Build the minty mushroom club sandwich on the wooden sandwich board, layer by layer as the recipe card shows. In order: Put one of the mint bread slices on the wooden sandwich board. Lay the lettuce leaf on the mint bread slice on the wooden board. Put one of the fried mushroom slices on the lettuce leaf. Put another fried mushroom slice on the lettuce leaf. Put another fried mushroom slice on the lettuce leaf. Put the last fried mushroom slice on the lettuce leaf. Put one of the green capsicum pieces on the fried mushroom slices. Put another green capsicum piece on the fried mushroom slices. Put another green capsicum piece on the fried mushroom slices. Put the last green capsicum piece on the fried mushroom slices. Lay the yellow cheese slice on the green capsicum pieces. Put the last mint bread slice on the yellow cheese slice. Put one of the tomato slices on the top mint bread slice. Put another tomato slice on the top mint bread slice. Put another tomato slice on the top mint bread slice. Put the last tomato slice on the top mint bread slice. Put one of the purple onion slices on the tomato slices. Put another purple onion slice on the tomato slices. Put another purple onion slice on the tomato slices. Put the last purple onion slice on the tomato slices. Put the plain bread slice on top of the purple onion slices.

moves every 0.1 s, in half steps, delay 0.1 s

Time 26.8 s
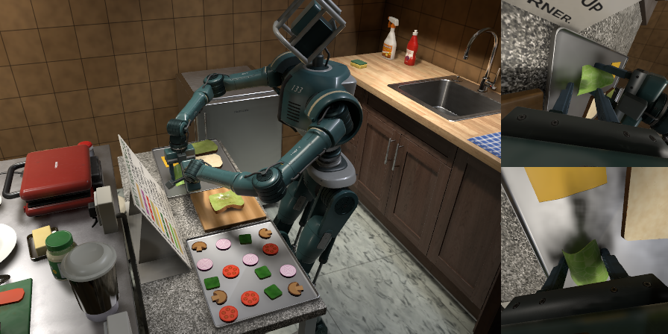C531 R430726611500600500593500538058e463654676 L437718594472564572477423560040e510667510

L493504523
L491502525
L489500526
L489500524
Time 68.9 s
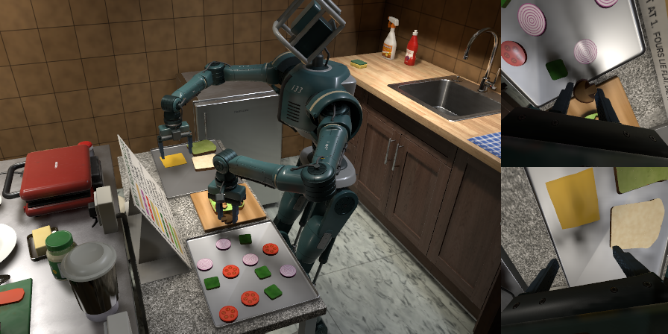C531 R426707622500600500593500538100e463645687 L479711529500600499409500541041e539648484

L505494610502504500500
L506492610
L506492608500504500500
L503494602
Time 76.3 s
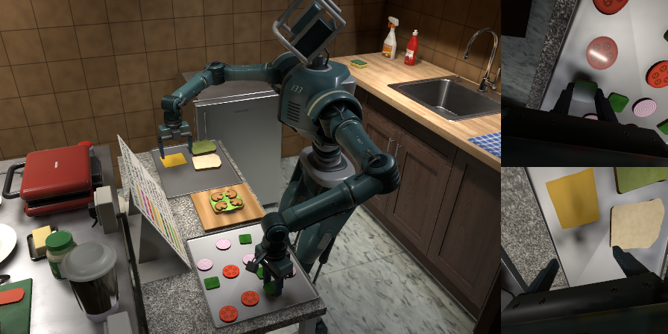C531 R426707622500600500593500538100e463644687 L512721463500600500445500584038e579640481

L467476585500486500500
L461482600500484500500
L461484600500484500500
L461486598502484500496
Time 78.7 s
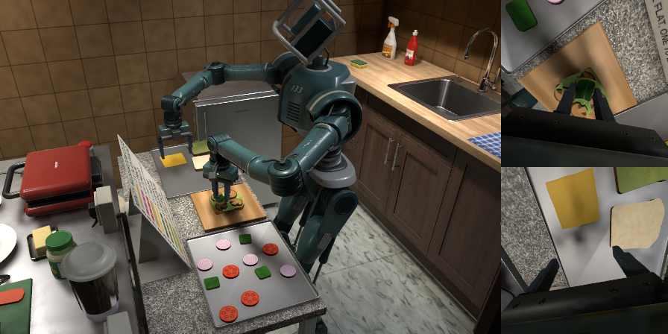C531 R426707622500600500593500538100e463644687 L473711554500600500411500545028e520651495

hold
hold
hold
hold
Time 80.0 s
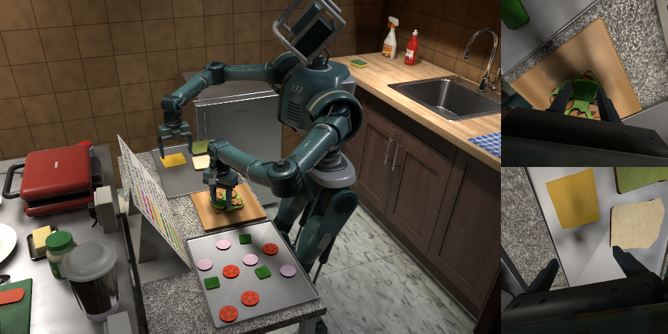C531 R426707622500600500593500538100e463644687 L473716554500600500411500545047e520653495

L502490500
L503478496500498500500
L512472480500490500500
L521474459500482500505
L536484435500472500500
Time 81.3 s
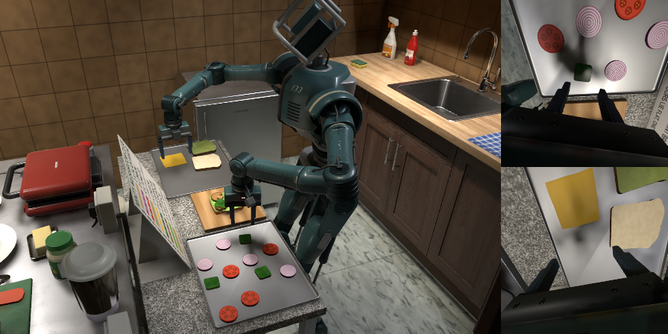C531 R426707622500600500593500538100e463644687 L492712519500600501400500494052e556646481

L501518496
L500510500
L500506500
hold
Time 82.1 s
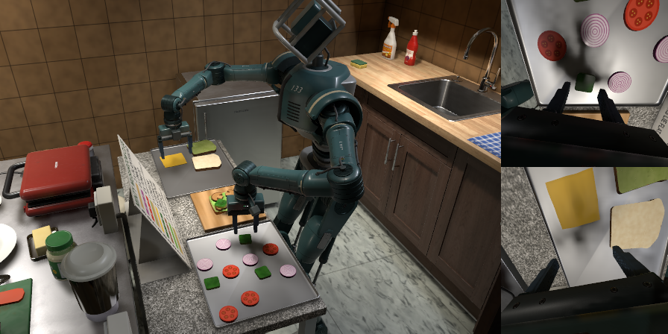C531 R426707622500600500593500538100e463644687 L493717517500600500400500490052e557646480

L500546502
L500536500500500500500
L500520500
L502506500
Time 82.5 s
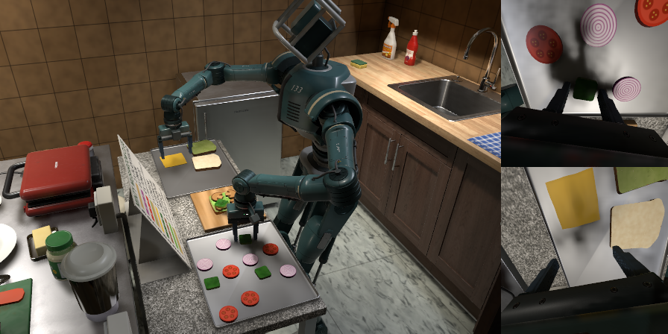C531 R426707622500600500593500538100e463644687 L493725517500600500401500490052e556649481

hold
L500500500500500500486
hold
hold
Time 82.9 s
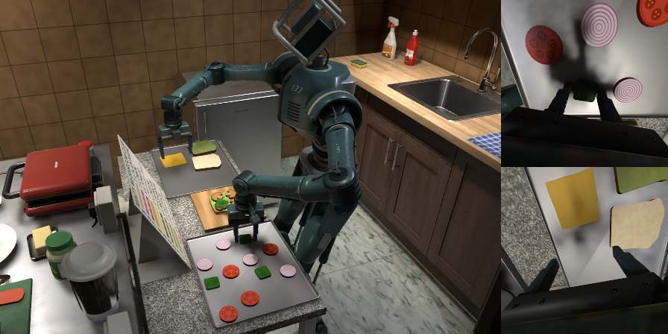C531 R426707622500600500593500538100e463644687 L493725517500600500401500490044e556649481

hold
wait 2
L500490500
L499476504
L494464515500504500500
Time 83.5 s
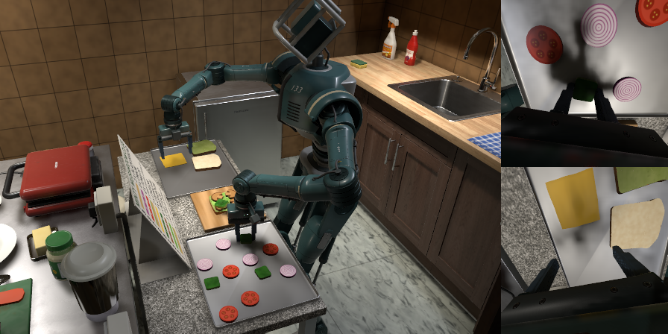C531 R426707622500600500593500538100e463644687 L493724518500600500401500490038e556649481

L492458531500510500500
L486462562500520500500e455498508
L480470589500528500500e427500516
L477474604500532500500
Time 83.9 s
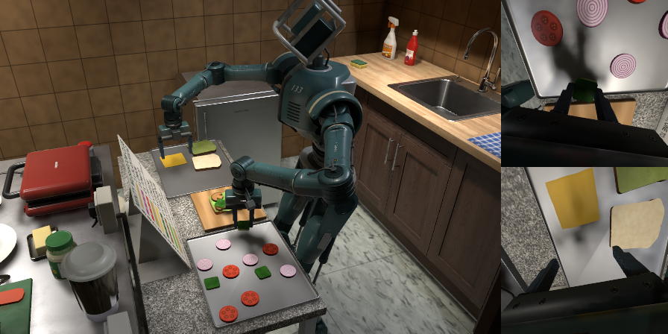C531 R426707622500600500593500538100e463645687 L491716527500600500400500500038e552648481

L478474608500532500500
L478476610500532500500
L478478608500532500500
L478480606502532500500
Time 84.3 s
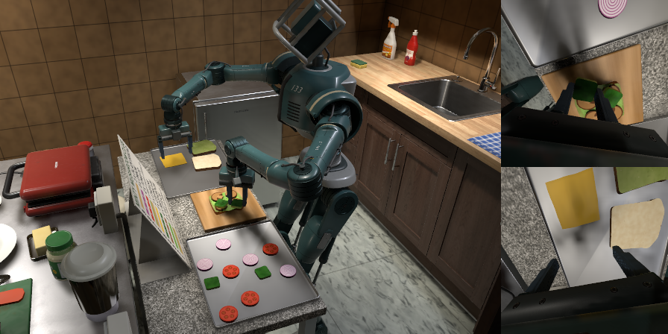C531 R426707622500600500593500538100e463644687 L486711550500600500403500524038e533650488

L479484600502530500500
L482496579500524500500
L487508554500516500500
L493514527500510500500
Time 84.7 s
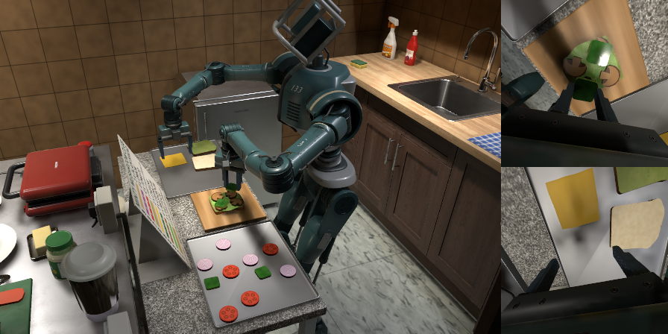C531 R425707622500600500593500538100e463644687 L482709568500600500409500542038e515652499

L497514508
hold
L500506500
hold
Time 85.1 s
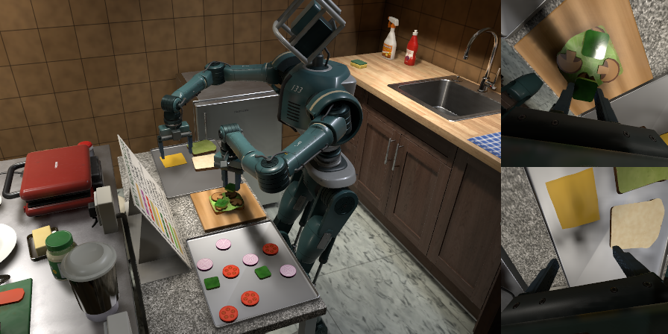C531 R426707622500600500593500538100e463644687 L481711571500600500411500545038e512653502

hold
hold
L500512500
L498526500
L498528500
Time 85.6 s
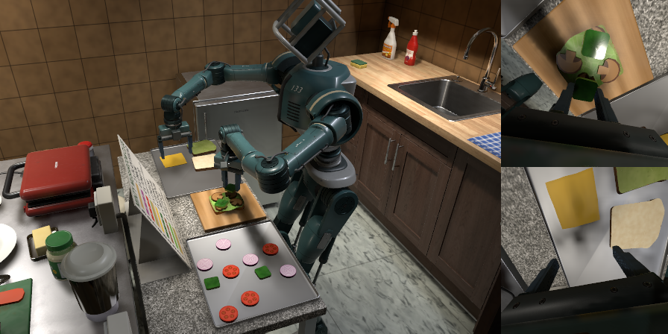C531 R426707622500600500593500538100e463644687 L481712571500600500411500545038e512654502

L500522500500500500508
hold
hold
L500500500
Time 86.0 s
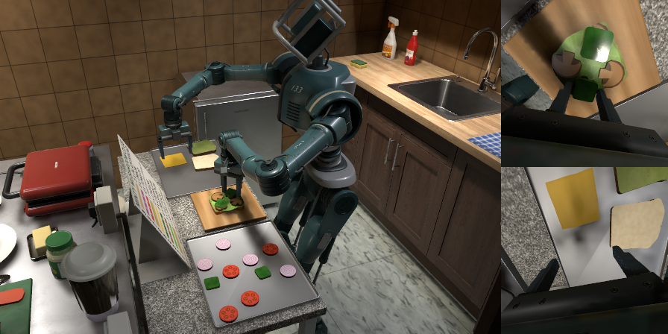C531 R426707622500600500593500538100e463644687 L481717571500600500411500545046e513656502

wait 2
L500488500
L502478498
L505472479500504500500
L512474454500510500504
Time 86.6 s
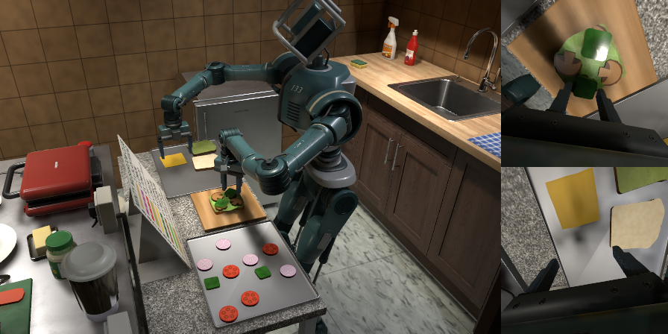C531 R426707622500600500593500538100e463644687 L481714570500600500411500545046e513655502

L520484423500516500500e559472446
L525492402500520500500
L528496391500522498500
L530498389500522498500
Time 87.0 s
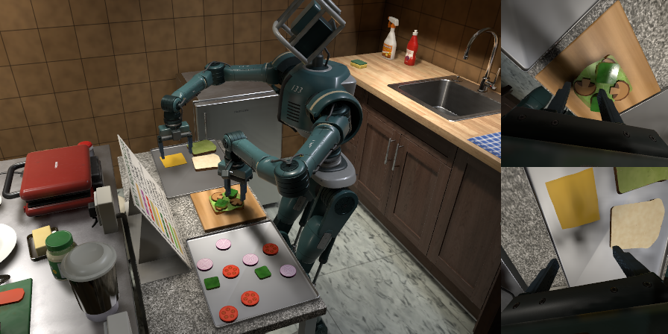C531 R426707622500600500593500538100e463645687 L486711553500600500417500556050e524650492

L528500389500522500500
L528500391500522500500
L530498391500522500500
L530498391500522500500
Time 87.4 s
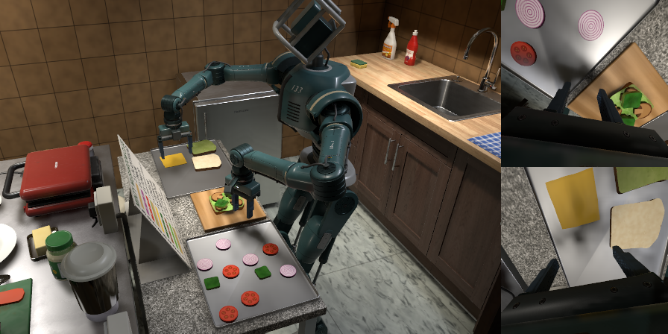C531 R426707622500600500593500538100e463645687 L492710530500600501427499568050e547646482

L530498389498522500500
L530498389498522498500
L532498389498522498500
L532500389500522500500
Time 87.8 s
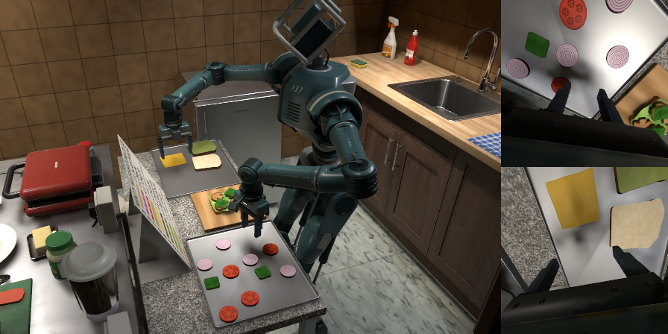C531 R426707622500600500593500538100e463645687 L499710507500600500439500579050e566642480

L530504391500522500500
L527510396500522500500
L520520423498518500500
L512528452498510500500
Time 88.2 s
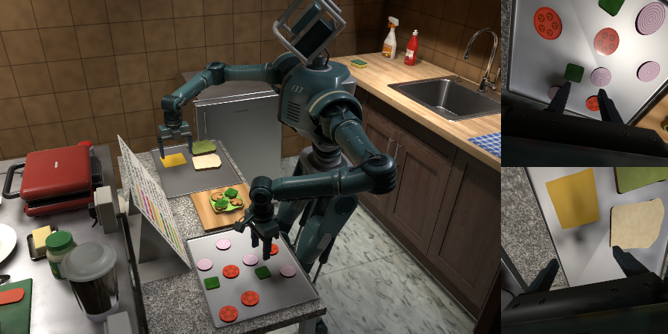C531 R426707622500600500593500538100e463645687 L505711485500600501451499587050e577640481

L505526479
L499518492
L498510500500502500500
L498506502
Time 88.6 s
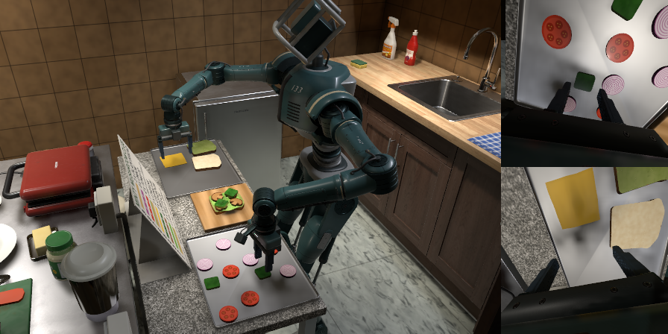C531 R426707622500600500593500538100e463645687 L506716480500600500454500589050e578640481

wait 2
L500500500
hold
L500504500
L500520500
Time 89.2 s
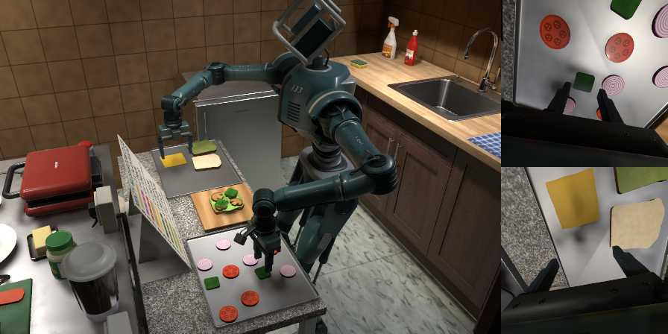C531 R426707622500600500593500538100e463645687 L506716481500600500455500589050e578640481

L500536502
L500540502
L500534500
L500520500
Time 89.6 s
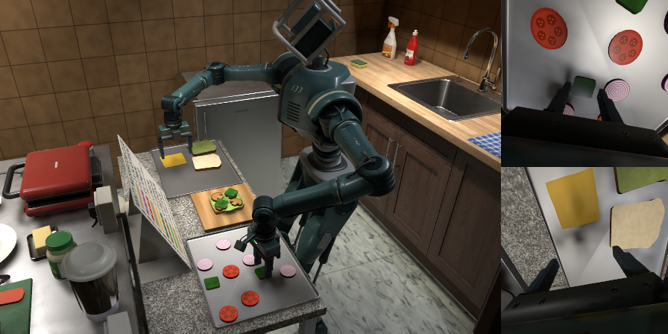C531 R426707622500600500593500538100e463645687 L506723481500600500455500589050e576641481

L500510500
hold
hold
L500502500500500500487
hold
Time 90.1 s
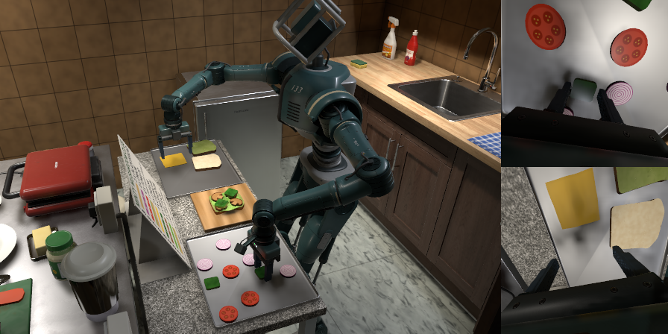C531 R426707622500600500593500538100e463645687 L506725481500600500455500589050e575642480

hold
hold
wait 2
L500490498500500500496
L500476500500500500509
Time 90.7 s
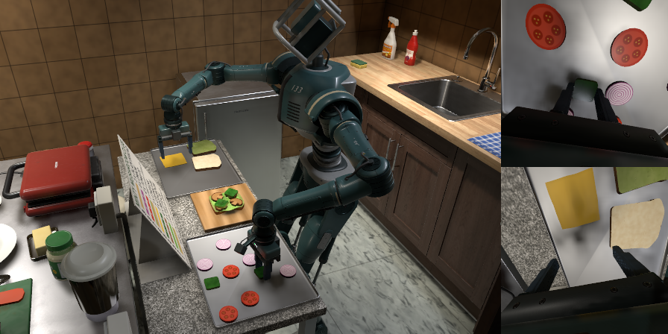C531 R426707622500600500593500538100e463645687 L506725481500600500455500589039e575642480

L494462515500504500500
L485458536500512500500
L470464566500520500500
L459476590500528500500
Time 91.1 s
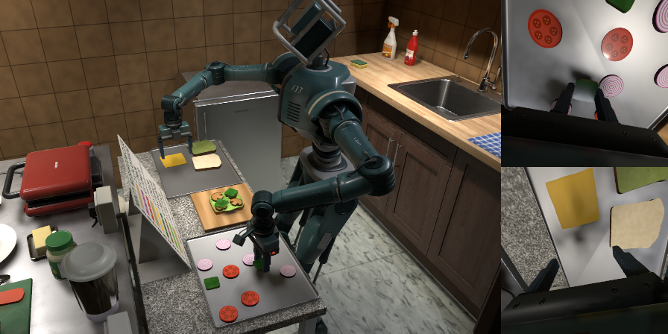C531 R426707622500600500593500538100e463645687 L505719484500600500458500591039e576641481

L455484603500532500500e437510496
L455488603500532500500e427510500
L455488603500532500500e422508502
L457490603502532500500
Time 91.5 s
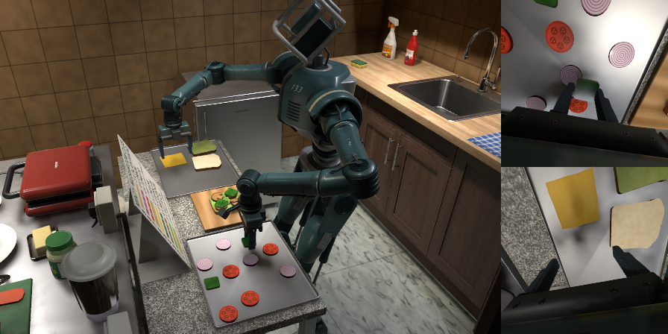C531 R425706622500600500593500538100e463644687 L496714504500600500479500598039e565643480

L457488604502534500500
L458486606500534500500
L456486609500532500500
L452486609500532500500
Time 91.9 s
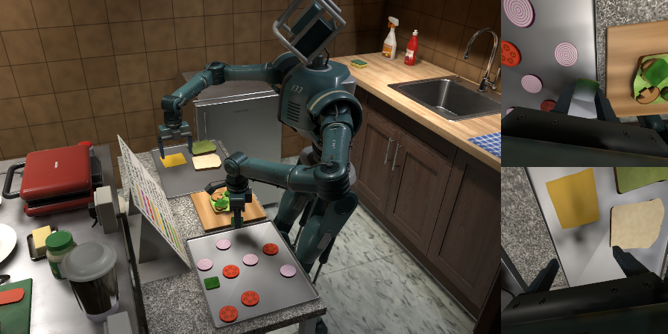C531 R426707622500600500593500538100e463644687 L486712526500600500503500600039e546646482

L454486607502532500500e399506546
L453486605502532500500e402502553
L455488603500532502500e407502561
L457490599500532502500e416500564
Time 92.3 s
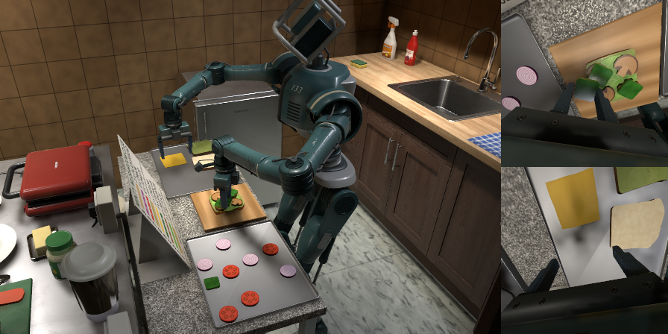C531 R426707622500600500593500538100e463644687 L476709548501600500526500597039e524647491

L466500577500526500500
L479512553502518500500
L489516526
L497514508500502502500
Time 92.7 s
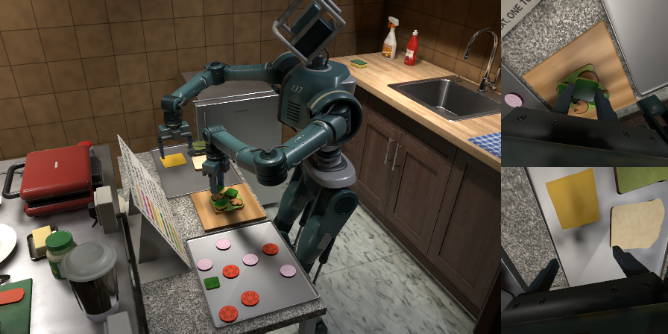C531 R425707622500600500593500538100e463644687 L469709565501600500544500590039e510648503

L500510500
hold
L500502500
hold
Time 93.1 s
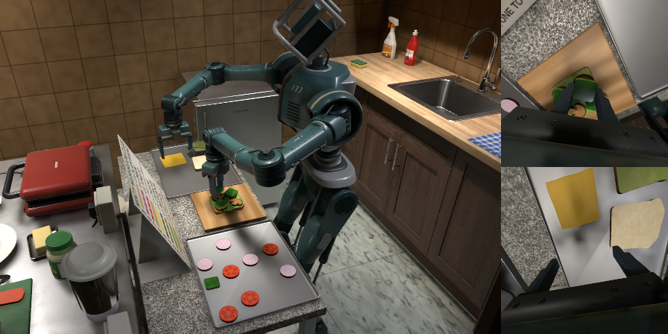C531 R426707622500600500593500538100e463644687 L469711566500600500545500590039e510649504

hold
L500514500
L502526500
L502526500
L500518502500500500514
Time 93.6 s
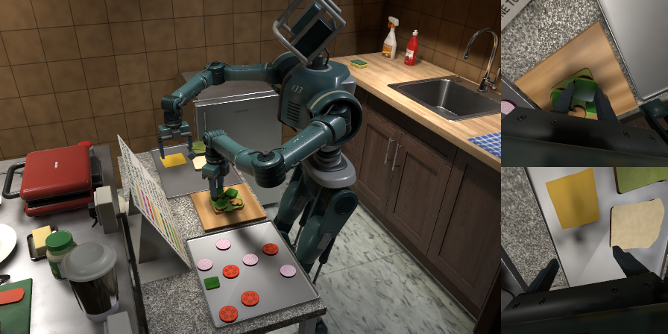C531 R426707622500600500593500538100e463644687 L469714566500600500544500590039e510650504

L500512502500500500508
hold
hold
hold
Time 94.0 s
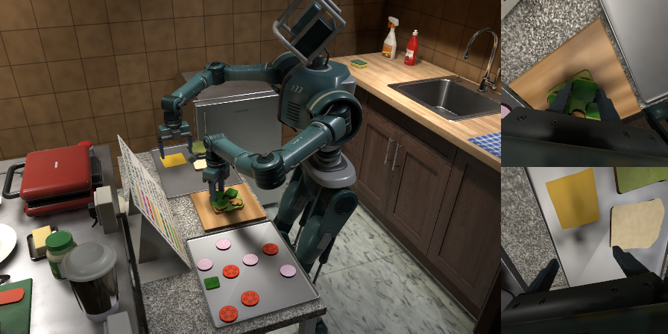C531 R426707622500600500593500538100e463644687 L469717566500600500544500590047e510652504

hold
L498488500
L499476496
L499472476500494500500
L501478449500486500508
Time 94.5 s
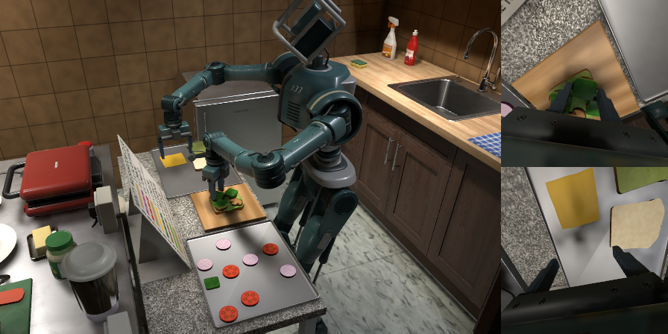C531 R426707622500600500593500538100e463644687 L469714566500600500544500590047e510651504

L501486417500480500500
L500492395500474500500
L501496385500470500500
L501496385500470498500
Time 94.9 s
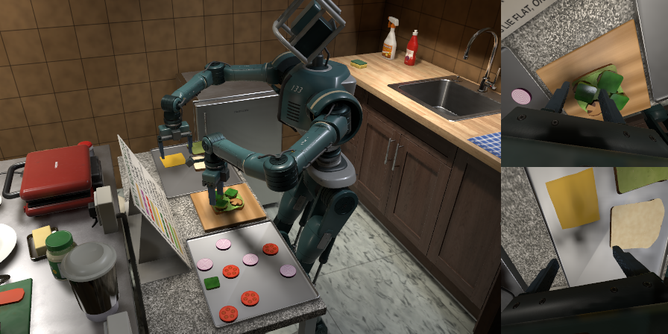C531 R426707622500600500593500538100e463644687 L469711550500600500532500595055e519648495

L501498383500472498500
L501498383500472500500
L503500383500470500500
L501498383498470500500
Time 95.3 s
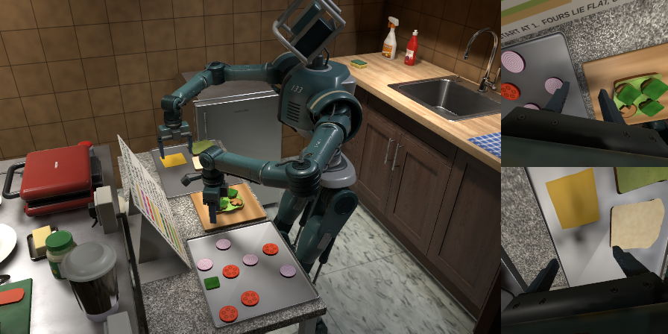C531 R426707622500600500593500538100e463644687 L469710526500600500511500599055e533647487

L499500383498472500500
L497500385500472500500
L499500385500470500500
L499500385498470500500e513488494
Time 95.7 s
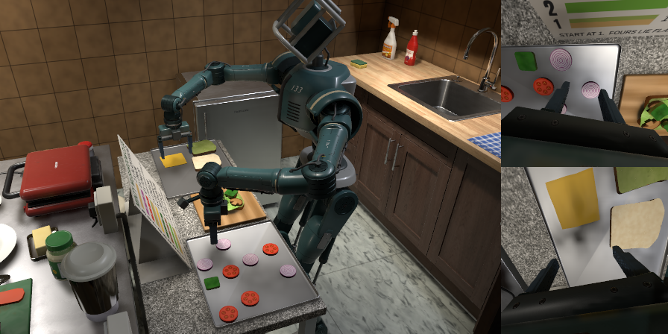C531 R426707622500600500593500538100e463644687 L470710501500600501490499599055e542646484

L499502387498472500500e506490497
L498504391500474500500
L501518419500480500500
L502528451498486500500
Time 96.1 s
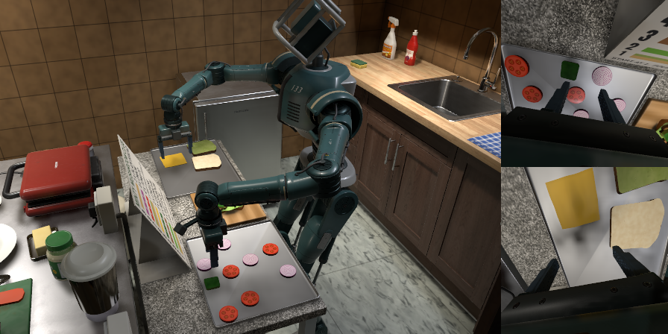C531 R426706622500600500593500538100e463644687 L470710478500600501469499595055e543644483

L501526478
L499518494
L498510500
L498506500
